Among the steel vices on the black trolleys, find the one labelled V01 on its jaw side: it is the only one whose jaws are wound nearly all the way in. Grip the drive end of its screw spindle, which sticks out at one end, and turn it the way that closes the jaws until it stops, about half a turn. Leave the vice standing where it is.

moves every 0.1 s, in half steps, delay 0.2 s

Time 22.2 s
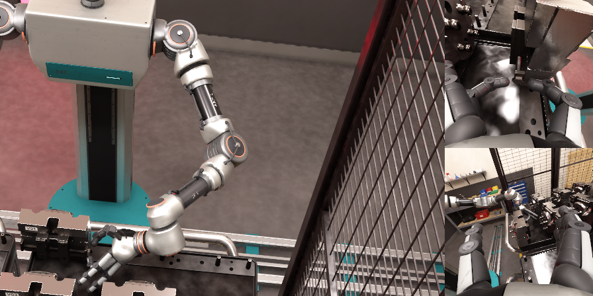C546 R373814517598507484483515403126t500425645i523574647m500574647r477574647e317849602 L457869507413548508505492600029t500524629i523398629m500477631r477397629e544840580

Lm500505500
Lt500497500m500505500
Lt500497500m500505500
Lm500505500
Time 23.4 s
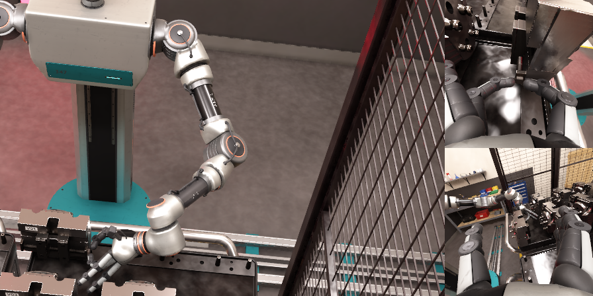C546 R373814517598507484483515403126t500425645i523574647m500574647r477574647e317849602 L457869507413548508504492600013t500517629i523400631m500487631r477399631e544840580

L498500503467500501500i500504503
L500500504464500502500t500496498i500502502m500509495r500502501
L498500503462500501500t500495498i500502501m500510495r500501501
L499500502462500501500t500495497i500502502m500511494r500501501
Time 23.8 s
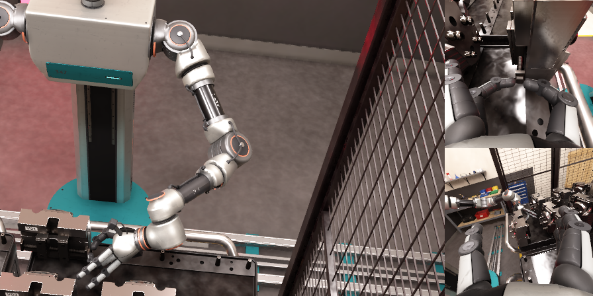C546 R373814517598507484483515403126t500425645i523574647m500574647r477574647e317849602 L457869507412548496504516599012t500517628i523404635m500487631r477402633e548844584

L499500502464500502500t500494497i500500499m500512494r500503502e522512522
L499500502464500502500i500498498m500512493r500501501
L499500502464500502500m500513493
L499502502464500502500t500492496i500497498m500513492r500502501
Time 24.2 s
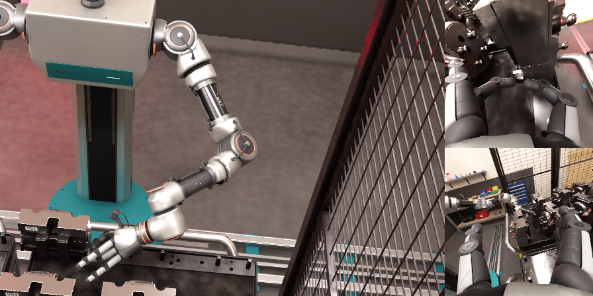C546 R373814517598507484483515403126t500425645i523574647m500574647r477574647e317849602 L457869507412545483504542591012t500517629i523407637m500487631r477405635e553847589

L499502502464500502500m500514492r500501500
L499502502464500502500
L497502501464500502500t500491495i500499499m500516491r500504502
L497502501464500502500
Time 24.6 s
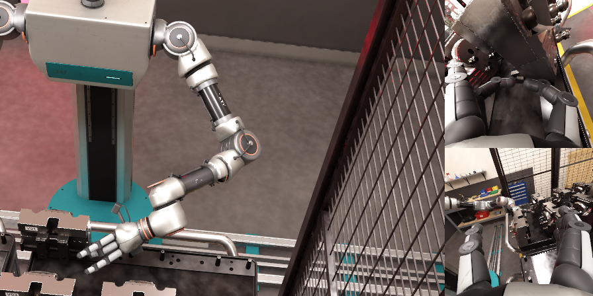C546 R373814517598507484483515403126t500425645i523574647m500574647r477574647e317849602 L457869507412538472504565576012t500517629i523405636m500487631r477406635e556851595

L497502501464500502500t500490494m500517489r500504503
L498502499465500500500t500489494r500503502
L498502499465500500500i500498499m500518488r500503502
L498502499467498501500e501516517
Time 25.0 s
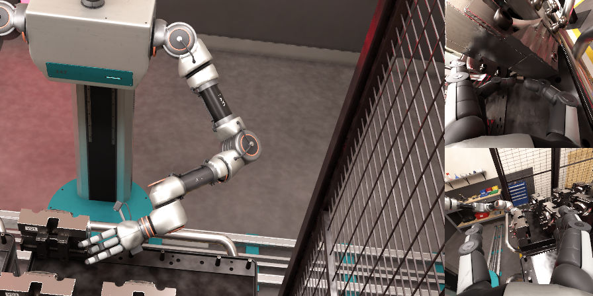C546 R373814517598507484483515403126t500425645i523574647m500574647r477574647e317849602 L457869507411528463504583556012t500517629i523408638m500487631r477410638e556856599

L498502499478498501500t500488493m500520487r500503502
hold
Lt500487492i500501501m500521485
Lm500522485r500502501
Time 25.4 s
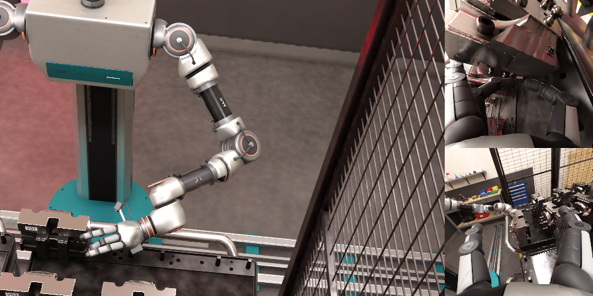C546 R373814517598507484483515403126t500425645i523574647m500574647r477574647e317849602 L457869507412522458503591542012t500517629i523406636m500487631r477413640e557858602

Lt500489494m500518489
L500500500t500496498i500500499m500507497r500501500
Lt500501500i500499499m500499500r500499499
Lt500502500
Lt500503500m500497500
L500500500t500503500m500497500r500499500
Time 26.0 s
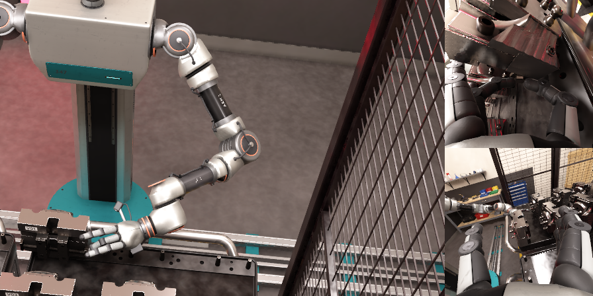C546 R373814517598507484483515403126t500425645i523574647m500574647r477574647e317849602 L457869507412522459503591542013t500517629i523407637m500487631r477414640e557858602

Lt500506500i500498499m500493500r500497499
L505500499t500511501i500495496m500489500r500491494
L510500499t500514501i500494495m500485500r500490493
L519500500t500514504i500494495m500485503r500489492
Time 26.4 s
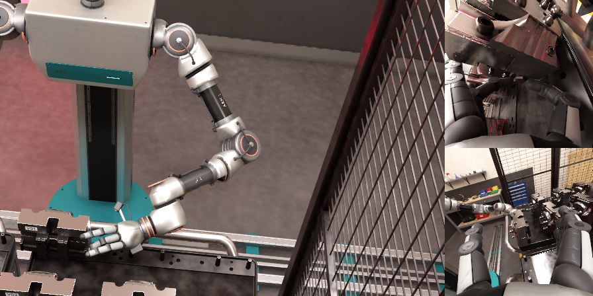C546 R373814517598507484483515403126t500425645i523574647m500574647r477574647e317849602 L457869507412522458503591542025t500523629i523404635m500481631r477410639e557858602

L525498501t500509503
L533486503505500499500t500505502r500495496
L539470509514498496500i500499499r500497497
L543450518519494495500
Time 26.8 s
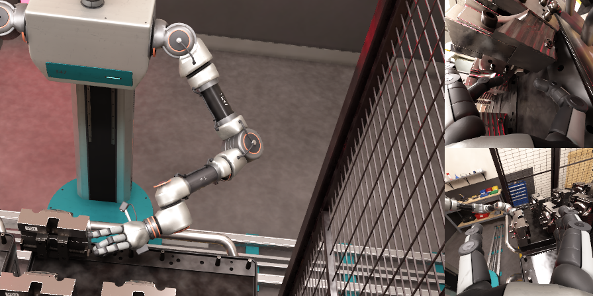C546 R373814517598507484483515403126t500425645i523574647m500574647r477574647e317849602 L463868507412523459503590543051t500535632i523398630m500466634r477400631e560856604

L544438528525494494500
L541430541527494493500i500498498
L536426545527492493500i500498498
L533426547526492495500
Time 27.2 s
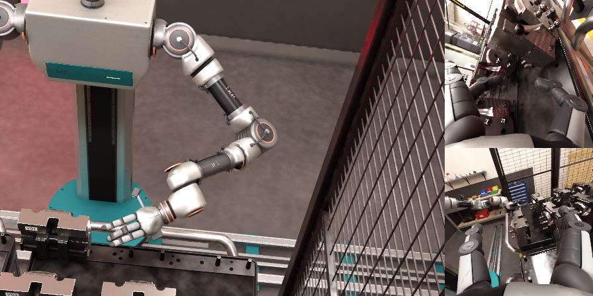C546 R373814517598507484483515403126t500425645i523574647m500574647r477574647e317849602 L472855513415534459504581558053t500536632i523399631m500466634r477398629e571845606

L527430549526494495500
L523436544525496494500
L517446538519496495500i500497497
L510470522511498497500
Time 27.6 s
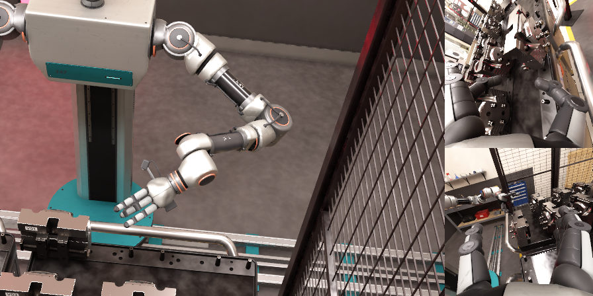C546 R373814517598507484483515403126t500425645i523574647m500574647r477574647e317849602 L479840523419545462504568573053t500536632i523399631m500466634r477398629e579834609

L503490506
hold
hold
hold
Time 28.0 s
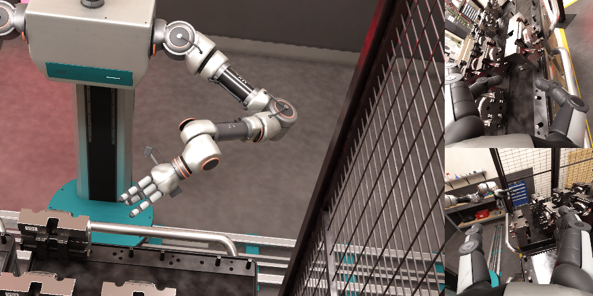C546 R373814517598507484483515403126t500425645i523574647m500574647r477574647e317849602 L480837526420548463504564576053t500536632i523399631m500466634r477398629e581831610

hold
hold
hold
hold
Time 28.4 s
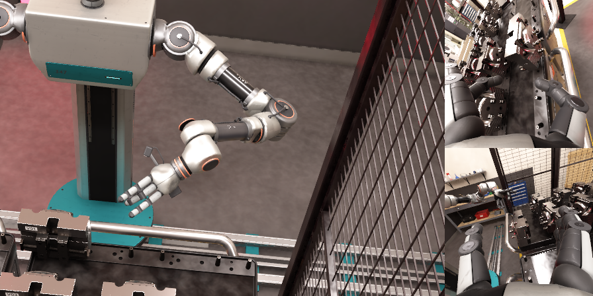C546 R373814517598507484483515403126t500425645i523574647m500574647r477574647e317849602 L480836526420548463504565576053t500536632i523399631m500466634r477398629e580831610

hold
hold
hold
hold
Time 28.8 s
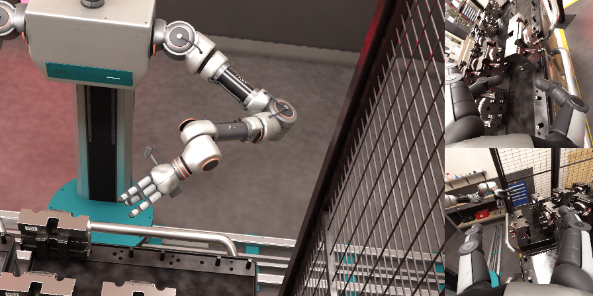C546 R373814517598507484483515403126t500425645i523574647m500574647r477574647e317849602 L480837526420548463504565576053t500536632i523399631m500466634r477398629e580831610

done
